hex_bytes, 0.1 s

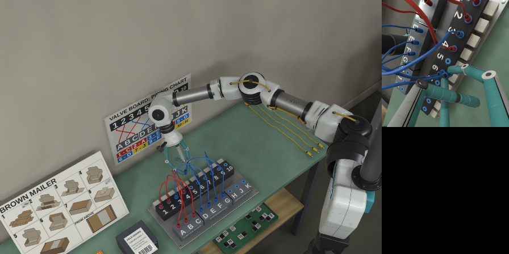R -47 1434 1060, 31 90 -31, -47 43 77, 39, tips 0 53 154, 12 5 201, -11 5 200. Base. Camera 1565, -1 74 67, 100 2 0

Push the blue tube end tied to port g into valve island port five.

8067E987E7FF7F87FADC9800800800800800800800800800800800800
